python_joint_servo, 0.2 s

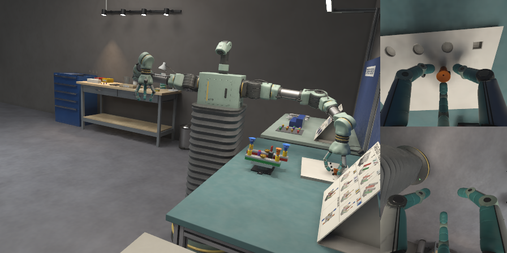R joints 117 88 -89 129 -128 145 -103, 283 -420 270, 0 0 -100, 1 -100 0, 63, tips 0 -39 147, 34 20 147, -34 20 147. L joints 82 88 -103 69 -107 85 -21, 316 703 40, -1 0 -100, 91 41 -1, 42, tips 0 30 146, 25 -15 146, -25 -15 146. Torso joints 401. Base. Camera 1818 453 513, -92 -33 -23, -36 93 7
right.servo_j([2.048, 1.530, -1.547, 2.246, -2.231, 2.526, -1.804])
right.gripper.move(0.063)
right.move_thumb(0.000, -0.039, 0.147)
right.move_index(0.034, 0.020, 0.147)
right.move_middle(-0.034, 0.020, 0.147)
left.servo_j([1.438, 1.544, -1.791, 1.206, -1.876, 1.476, -0.363])
left.gripper.move(0.042)
left.move_thumb(0.000, 0.030, 0.146)
left.move_index(0.025, -0.015, 0.146)
left.move_middle(-0.025, -0.015, 0.146)
torso.move(0.401)
base.move(0.000, 0.000, 0.000)

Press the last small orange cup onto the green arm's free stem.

right.gripper.move(0.062)
right.move_thumb(0.000, -0.040, 0.147)
right.move_middle(-0.034, 0.019, 0.147)
left.servo_j([1.436, 1.544, -1.792, 1.208, -1.872, 1.470, -0.361])
left.gripper.move(0.044)
left.move_index(0.026, -0.015, 0.146)
left.move_middle(-0.026, -0.015, 0.146)
